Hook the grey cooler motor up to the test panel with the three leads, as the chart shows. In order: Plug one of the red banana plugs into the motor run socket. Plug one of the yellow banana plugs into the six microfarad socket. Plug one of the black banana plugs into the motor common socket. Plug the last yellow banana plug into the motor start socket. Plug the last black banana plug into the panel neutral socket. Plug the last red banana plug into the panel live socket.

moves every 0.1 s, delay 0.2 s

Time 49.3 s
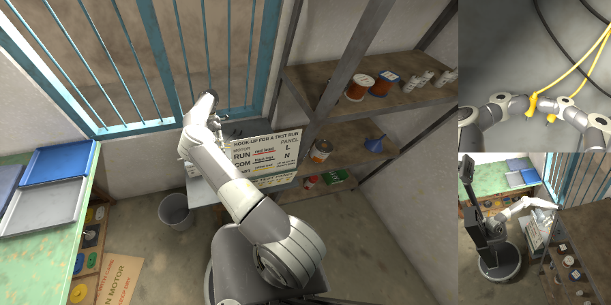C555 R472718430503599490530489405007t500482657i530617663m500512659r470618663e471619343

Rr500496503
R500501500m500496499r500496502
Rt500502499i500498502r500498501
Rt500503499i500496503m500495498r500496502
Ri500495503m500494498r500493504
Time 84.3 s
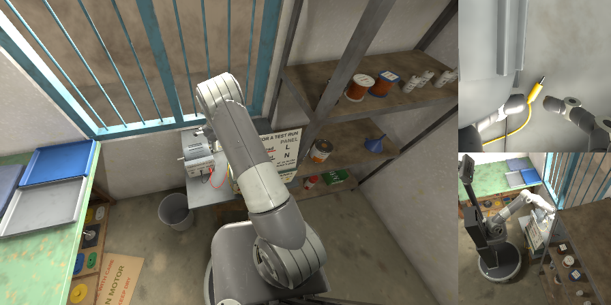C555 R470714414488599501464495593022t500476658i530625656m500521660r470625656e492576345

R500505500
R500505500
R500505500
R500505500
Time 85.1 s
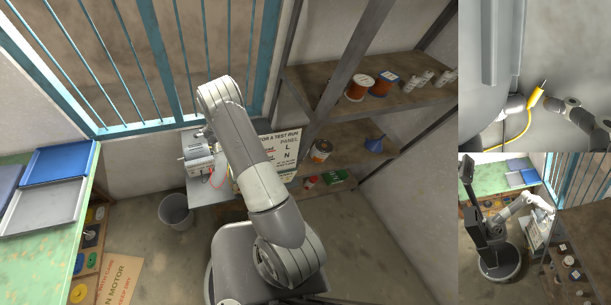C555 R470718415488599501464495593022t500476658i530625656m500521660r470625656e492579346

hold
hold
hold
hold
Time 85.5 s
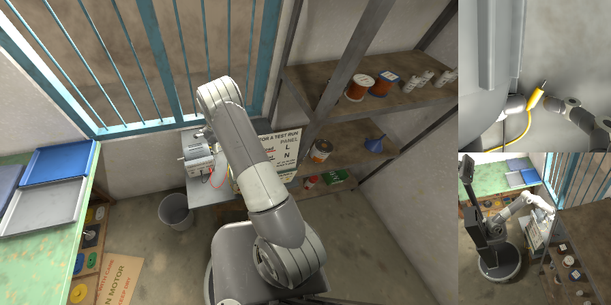C555 R470718415488599501464495593022t500477658i530625656m500521660r470625656e492579346

Rt500499501
Rt500502501m500498500
R500500499t500505500m500495500
Rm500495500
Rt500504500m500495500
Rt500503500m500495500
Rt500503500m500495500
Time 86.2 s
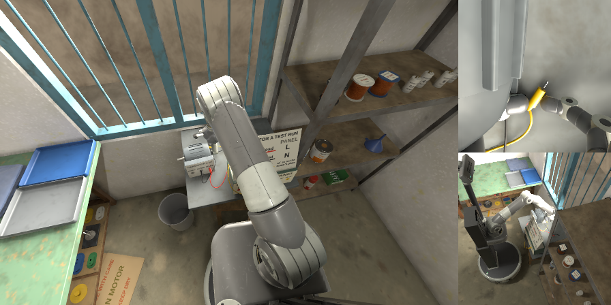C555 R470718414488599501464495593014t500480658i530625656m500517660r470625656e492579346

Rt500501499i500499501m500497498r500499501
R501501500t500503498i500495505m500494497r500496503
Rt500505497i500493506m500491495r500492507
R500501500i500493506r500493506
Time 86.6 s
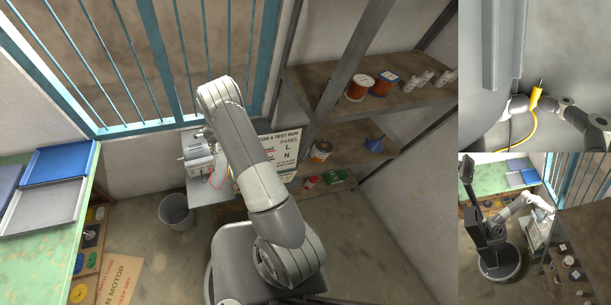C555 R470718414488599501464495593007t500482658i530624657m500513659r470624658e492579346

Rt500505498i500492506r500492506
Ri500492506r500492506
R500501500i500492506r500492506
Rt500505498i500492505m500492496r500492505
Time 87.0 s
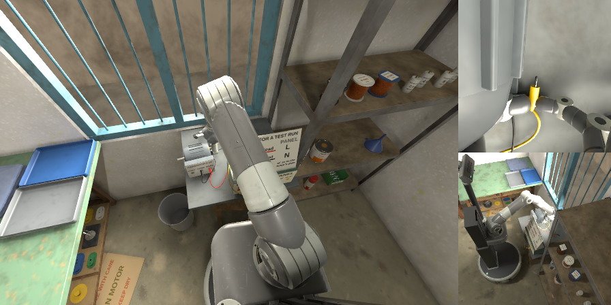C555 R470719414488599501464495593005t500483657i530616664m500511659r470616664e492579346

Ri500492505r500492505
Ri500493504r500492505
Ri500493504r500492505
R500502499498500500500
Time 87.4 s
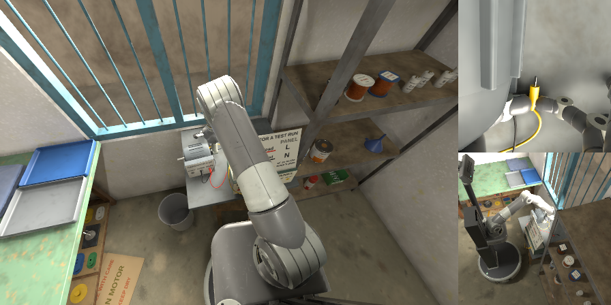C555 R470718415488599502464494593005t500484657i530606671m500511659r470612667e492579346

Ri500495503r500492505
hold
Rt500505498m500491496r500492505
R501501498t500510495i500500499m500484491r500492505
R501499498t500511494i500501499m500483490r500493504
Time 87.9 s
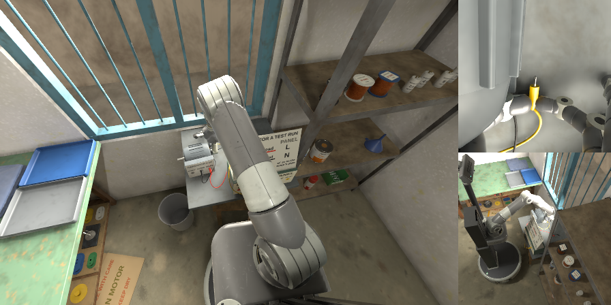C555 R470718415487599502464493593004t500484657i530601674m500511659r470611668e492579346

R500497498t500512494i500501499m500482489
R500494498m500481488
R500491499t500512493m500480488r500495503
R500488500t500513493m500479487r500496502
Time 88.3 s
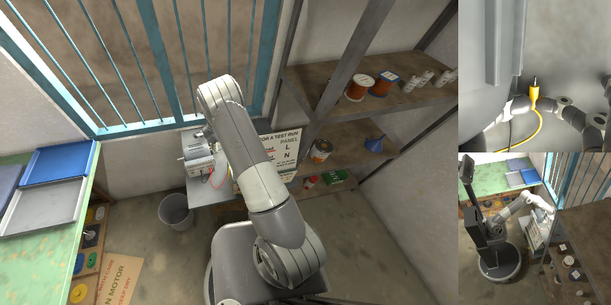C555 R470717414487599501464494593004t500484657i530602673m500511660r470606670e492577345

R500487501
R501488501t500513492i500499501m500478486r500498501
R501492500
Rt500514491i500497501m500477484r500498501
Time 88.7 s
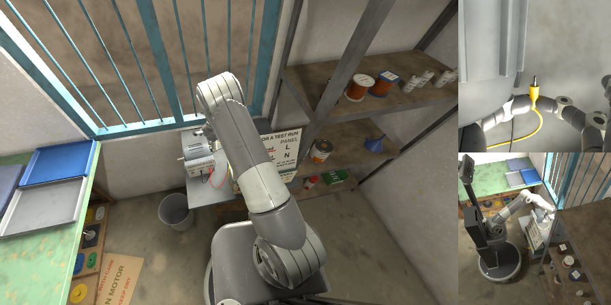C555 R470712414488599501464495593003t500485658i530602673m500511660r470601673e492574344

hold
Rt500515490i500498501m500476483r500497501
R500499500i500498501m500475482r500497501
R502495499501501500500
R506489498501504500500t500516490i500497501m500474482r500498501
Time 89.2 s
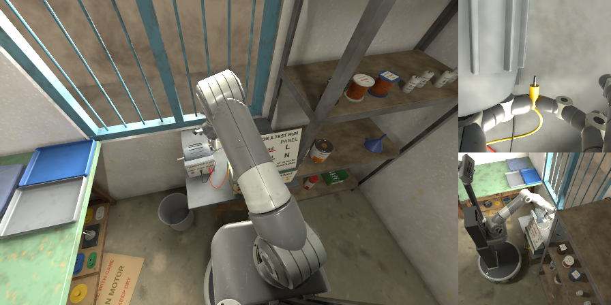C555 R470711414488599500464495593003t500485658i530599674m500511660r470598674e493574344

R511481495502507500500
R516474492503510499500
R518466487503514499500
R517459482504518500500i500499501m500474481r500499501
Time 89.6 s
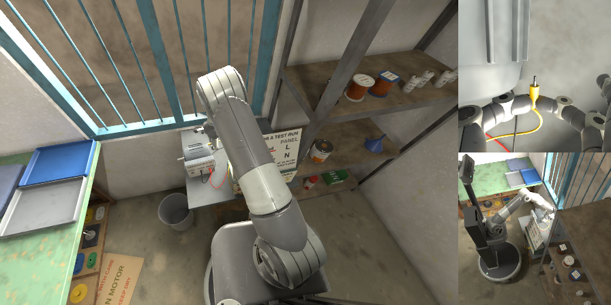C555 R474704413488599504471492595003t500485658i530595676m500511660r470596675e494565338

R514458476506522499500
R509460470507524498500
R502467468506524497500
R498475469505523496500e487479454
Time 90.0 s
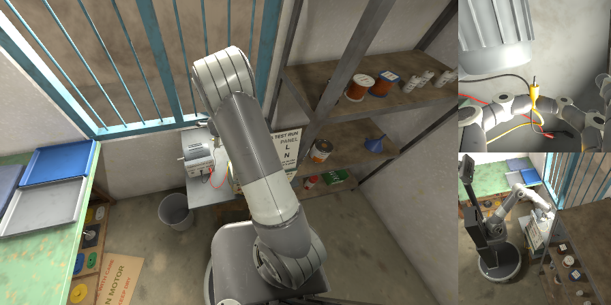C555 R481686404491598516501484599003t500485658i530595676m500511660r470595676e494547319

R494482471505521496500e488485459
R492489471505520495500e483492461
R490493469505520494500e479497462
R489495468505519494500e476501463
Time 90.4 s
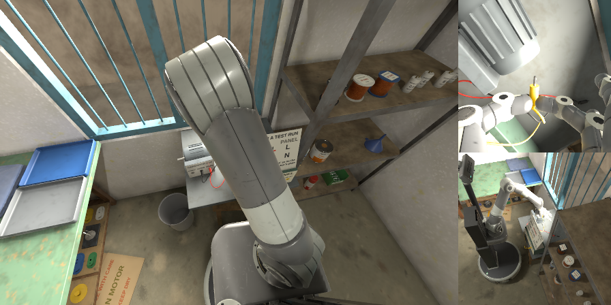C555 R480676391502597526534475591003t500485658i530594677m500511660r470595676e489540300

R490497467505519493500e475504463
R490501465505519492500e474508465
R488507462506520491500e469515465
R486513458506521490500e460524462
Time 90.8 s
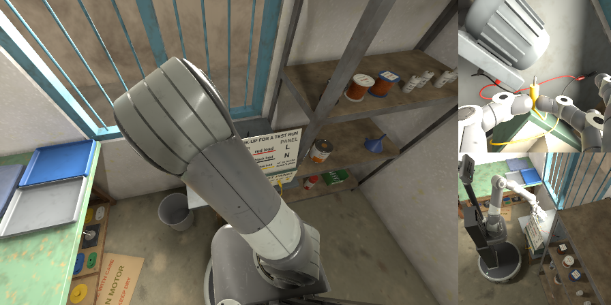C555 R477674376518593531557464574003t500485658i530594677m500511660r470595676e480541284

R483521458506521489500e453536462
R480528460506519488500e451545466
R478534468505517488500
R477538476504515489500
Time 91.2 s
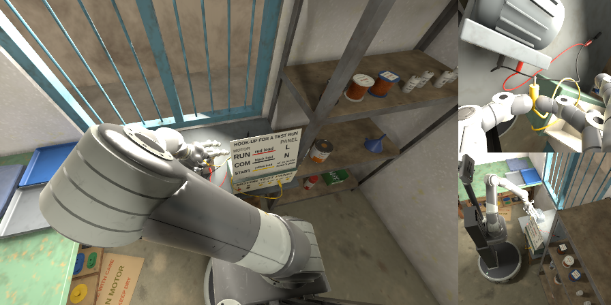C555 R472679360538588530570452553003t500485658i530594677m500511660r470595676e467550272

R478539489503512490500
R479537500503509492500
R483531507502507495500
R487524511501505497500
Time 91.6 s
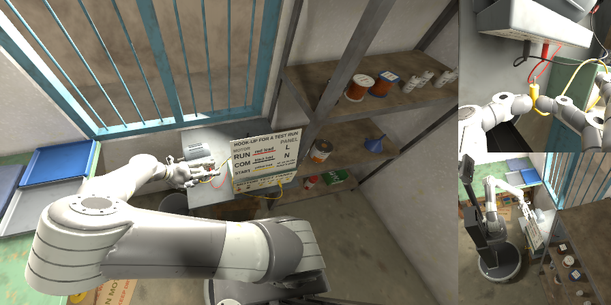C555 R463695349559577525570436532003t500485658i530594677m500511660r470595676e448574264

R489517510501503498500
R492512507501502499500
R496506503
R499501501
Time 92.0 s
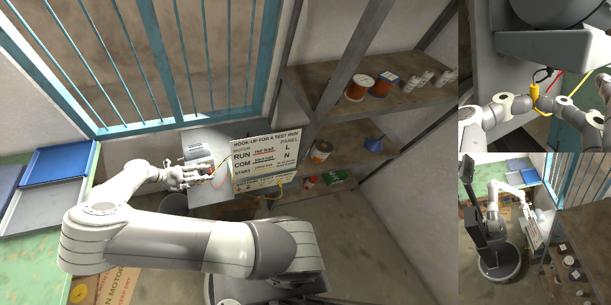C555 R456707352566572522568430523003t500485658i530594677m500511660r470595676e440593270

hold
hold
Ri500509495r500508496
Ri500516491r500516491
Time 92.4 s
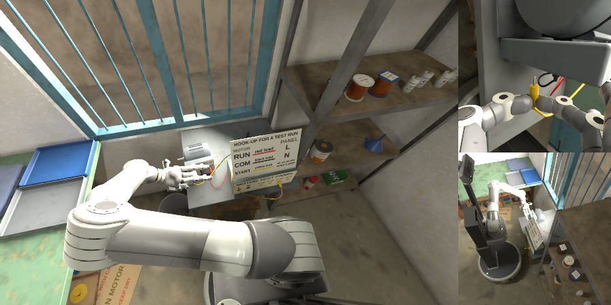C555 R455708353566572522568430523003t500485658i530594677m500511660r470595676e440593270

Ri500516491r500516491
Ri500515490r500515490
Ri500515489r500515489
Ri500513490r500514489
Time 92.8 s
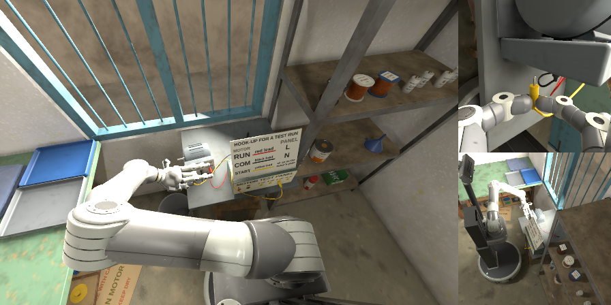C555 R455708353566572522568430523003t500485658i530610668m500511660r470610668e440593270

Ri500509492
Ri500505496
hold
hold
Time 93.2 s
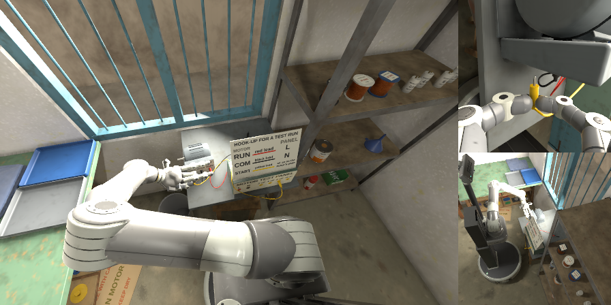C555 R455708353566572522568430523003t500485658i530625656m500511660r470626656e440593270

R500500501
R501499503
R501499505
R500499505
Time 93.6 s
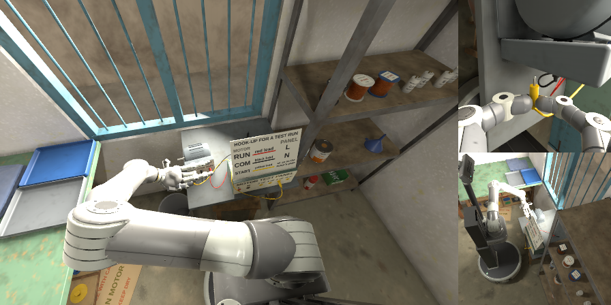C555 R455708353566572522568430523003t500485658i530626655m500511660r470626656e440593271

R499500505
R499500505
R499500505
R499500505
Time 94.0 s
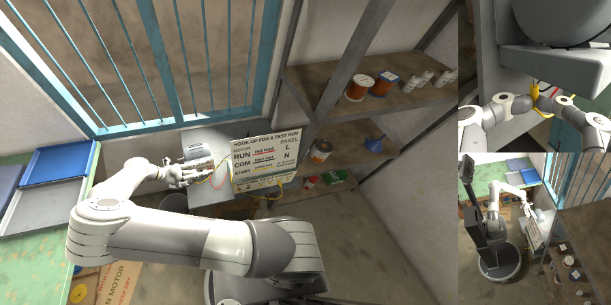C555 R455707356566572522568430523003t500485658i530626655m500511660r470626656e440593272

R499500504
R499499504
R499499505
R498500505
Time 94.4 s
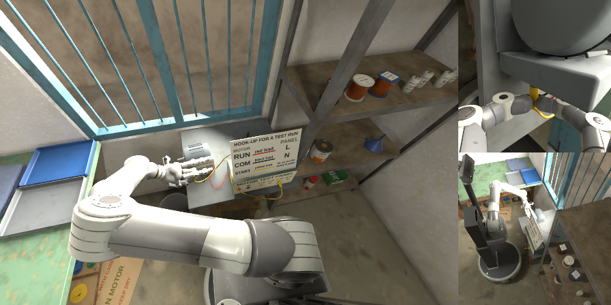C555 R454707358566572522568430523003t500485658i530626655m500511660r470626656e440594274

R498499505
R498499506
R498500506
R498499506500500500500
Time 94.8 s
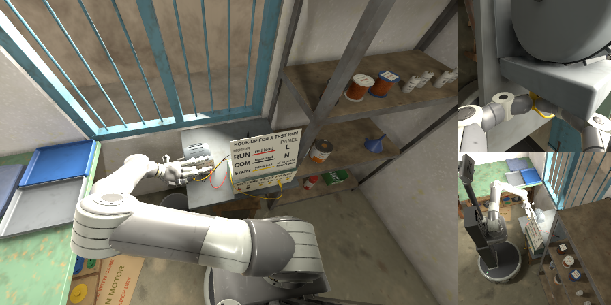C555 R454707359566572521568430523003t500485658i530626655m500511660r470626656e440595276

R498499507
R498500508
R498499508
R498499508
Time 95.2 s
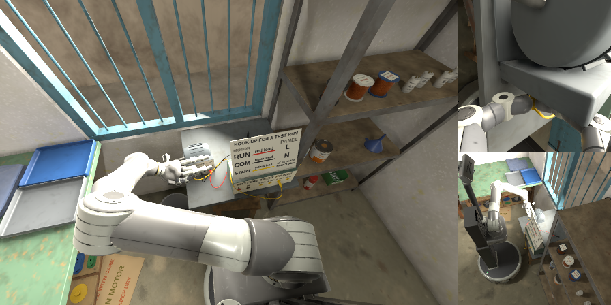C555 R453707361566572521568430523003t500485658i530626655m500511660r470626656e440595277

R497500509
R497499511
R500500501500500500500
hold
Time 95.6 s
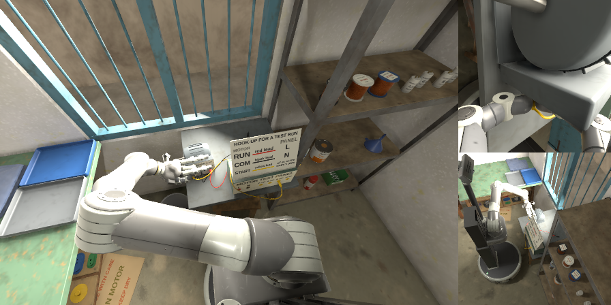C555 R453708362567572521568430523003t500485658i530626655m500511660r470626656e440596278

hold
hold
hold
Rt500511494m500482489
R501500500t500503499m500495498
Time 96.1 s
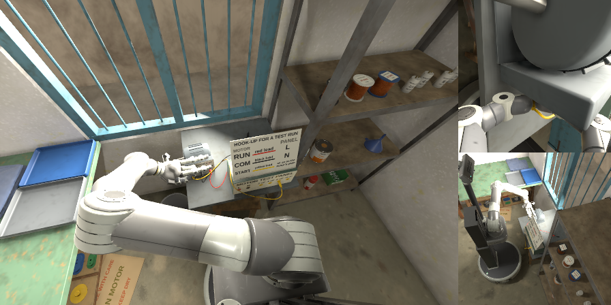C555 R453707361567572521568430523003t500485658i530626655m500511660r470626656e440596277

R500499499t500499500m500501500
R499499498t500497500m500502500
R497496496t500496499m500503499
R494491492t500495499m500506499
R491486488t500495500i500499501m500507500r500499500
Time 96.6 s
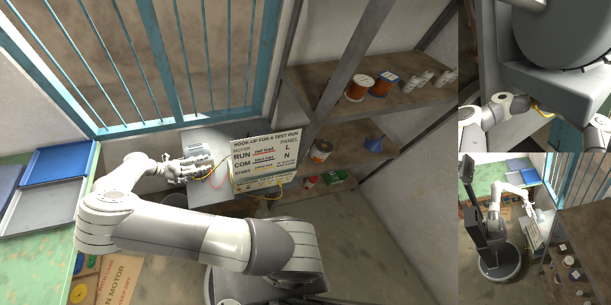C555 R452707360567572521568430523008t500482658i530626655m500513660r470626656e440595276

R490484486r500499501
R494490490m500503500
R498497497i500499501
hold
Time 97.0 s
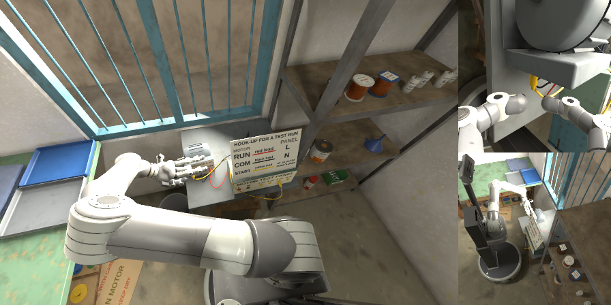C555 R449701355566572521568430523018t500478658i530626656m500519660r470625656e441592273

hold
R504495499499499501500t500498500m500502500
R507490498499497503500
R512485498499496505500
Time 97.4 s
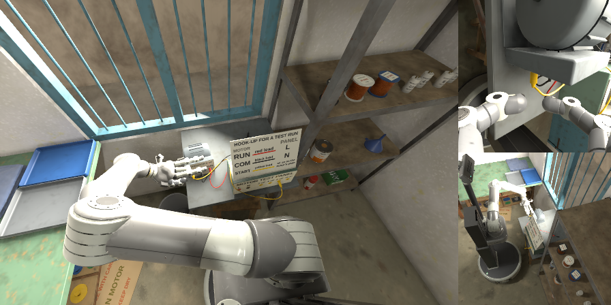C555 R449701355566572521568430523020t500477658i530625657m500520660r470625657e441591272

R516480498498495506500
R521474504497493508500
R525470510497492509500
R528469515496492510500
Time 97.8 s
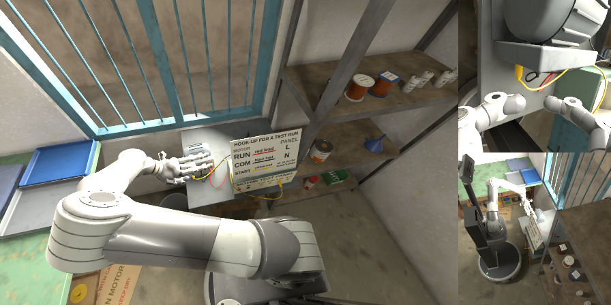C555 R456692355557579524572439532023t500476658i530625657m500522660r470625657e448574269

R528471520496494510500
R530474527496498510500
R531479533496501509500
R533486537496505508500
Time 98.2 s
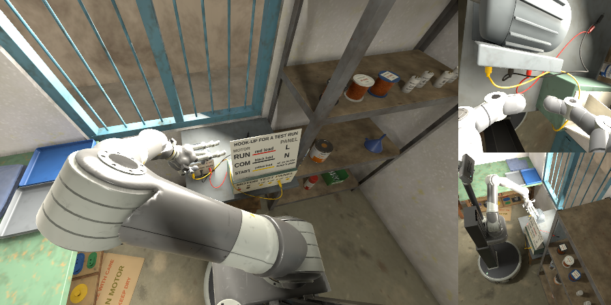C555 R466680363543587524577451541023t500476658i530625657m500522660r470625657e459558274

R533493539496508508500
R533501540496509508500
R534508541497509508500
R536515542498509507500
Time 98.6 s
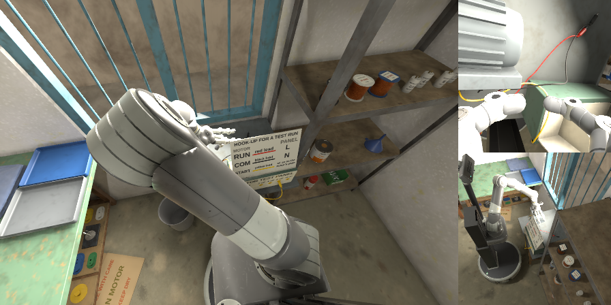C555 R482676382532594513587466536023t500476658i530625657m500522660r470625657e472550296

R536520543499510507500
R536524542499510507500
R535526541499510507500
R532527540500510506500
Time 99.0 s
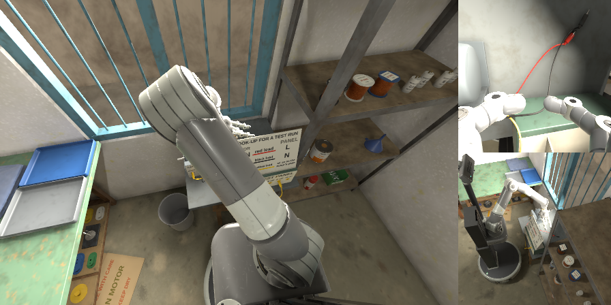C555 R498685401523597505594476523023t500476658i530625657m500522660r470625657e479557319

R530528539500509506500
R530529538500509507500
R531531538500510506500
R528530535501509506500
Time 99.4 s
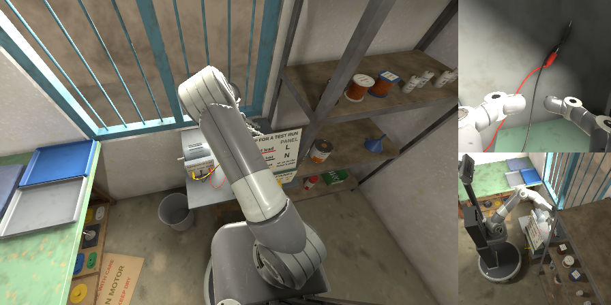C555 R512697419515599500598485509023t500476658i530625657m500522660r470625657e489571339

R524528530501508505500
R521523524501507504500
R517519520501505504500
R512513515501503503500
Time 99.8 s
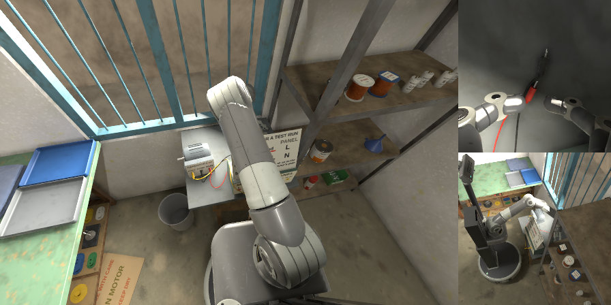C555 R523709432508600498600492497023t500476658i530625657m500522660r470625657e500585353

R507509510501503502500
R503504505
hold
hold
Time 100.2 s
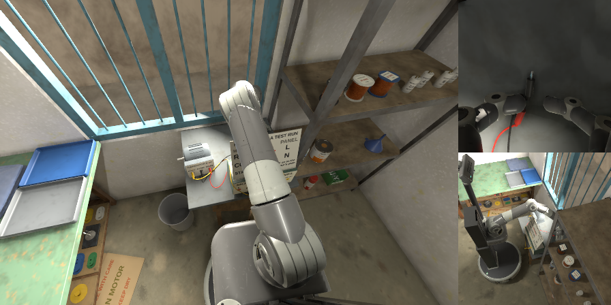C555 R527713437504600498600495492023t500476658i530625657m500522660r470625657e505591357

hold
R499501500
R497501499500501500500
R495501499501503500500
R495501499501504499500
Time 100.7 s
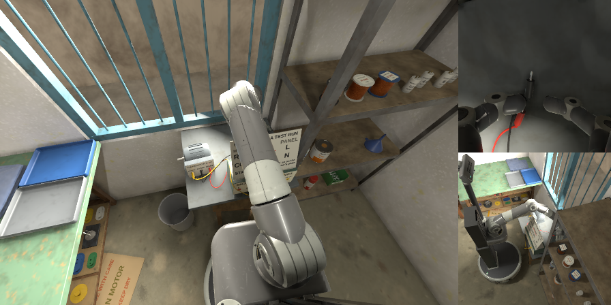C555 R526714437504600499600495492023t500476658i530625657m500522660r470625657e505591357

R497501499
R499502499500501500500
R500503499
R500504499
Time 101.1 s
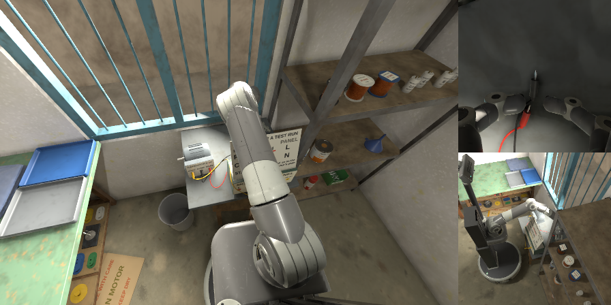C555 R525714437505600499599495488023t500476658i530625657m500522660r470625657e503591356

R500505500
R500506500
R500505500
R500504500
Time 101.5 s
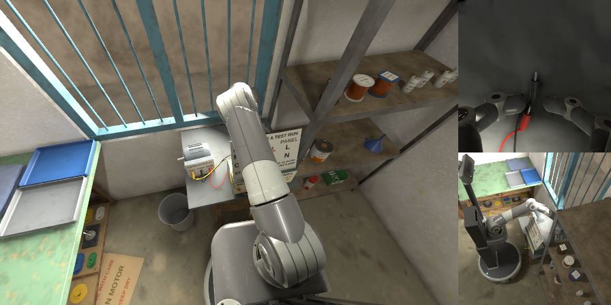C555 R525716437505600499599495488023t500476658i530625657m500522660r470625657e503592357

R500504500
R500504500
R499504500
R499504500
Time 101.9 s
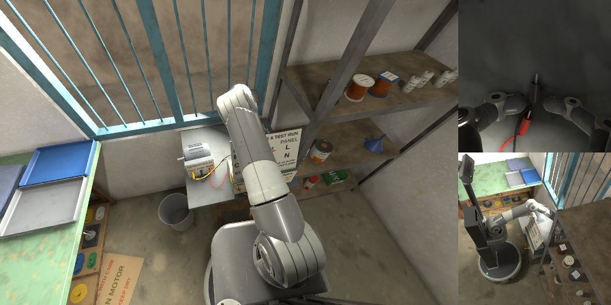C555 R525718437505600499599495488023t500476658i530625657m500522660r470625657e503594357

R500504500
R500500500
hold
hold
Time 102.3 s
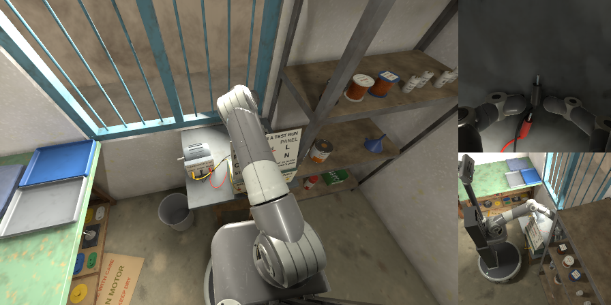C555 R524719437505600499599495488022t500477657i530625657m500522660r470625657e503594358

Rt500499501
hold
Rt500498502
Rt500503501m500496500
Rt500505501m500495500
R500501499t500505500m500495500
Rt500504500m500495500
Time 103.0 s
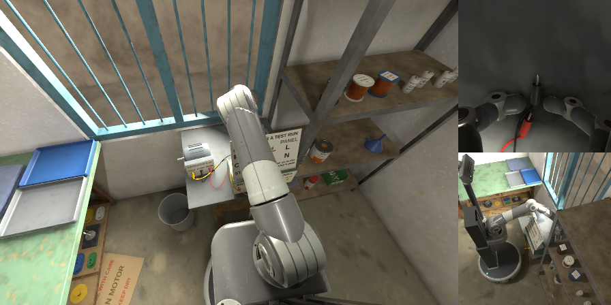C555 R524719437505600499599495488020t500477658i530625657m500520660r470625657e503594357

Rt500503500m500495500
Rt500503500m500495500
Rt500503500m500495500
Rt500499500m500499500
